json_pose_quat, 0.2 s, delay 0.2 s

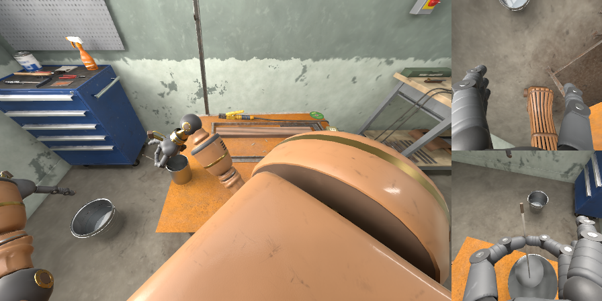R 588 -131 172, 41 61 -68, 87 -48 9, 0, tips 0 -11 129, 23 86 141, 0 5 131, -23 86 141. L 699 238 144, 0 0 -100, 0 -100 0, 126, tips 0 76 145, 23 -74 147, 0 -74 147, -23 -74 147. Camera 106 -56 663, 47 -48 -74, -71 -70 0
{"right": {"position": [0.588, -0.131, 0.172], "rotation": [0.168, -0.780, -0.479, -0.366], "gripper": 0.000, "thumb": [0.000, -0.011, 0.129], "index": [0.023, 0.086, 0.141], "middle": [0.000, 0.005, 0.131], "ring": [-0.023, 0.086, 0.141]}, "left": {"position": [0.699, 0.238, 0.144], "rotation": [0.000, -1.000, -0.001, 0.000], "gripper": 0.126, "thumb": [0.000, 0.076, 0.145], "index": [0.023, -0.074, 0.147], "middle": [0.000, -0.074, 0.147], "ring": [-0.023, -0.074, 0.147]}}

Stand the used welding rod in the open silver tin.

{"right": {"position": [0.588, -0.129, 0.167], "rotation": [0.167, -0.780, -0.478, -0.367], "thumb": [0.000, -0.007, 0.126], "index": [0.023, 0.085, 0.141], "middle": [0.000, 0.001, 0.129], "ring": [-0.023, 0.085, 0.142]}}
